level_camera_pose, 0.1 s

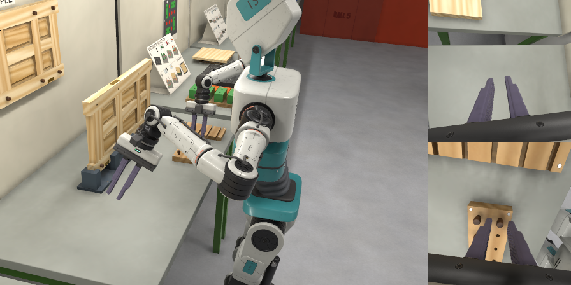R -23 892 1818, -6 97 -25, 97 0 -25, 32. L -243 725 1096, -45 87 -18, -89 -42 19, 23. Base. Camera 939, 3 45 89, 100 -6 0
R494723705494597475597500475032 L439681524455587482411458519023 B500500500

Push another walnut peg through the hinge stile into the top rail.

R494723705493597476597500475000
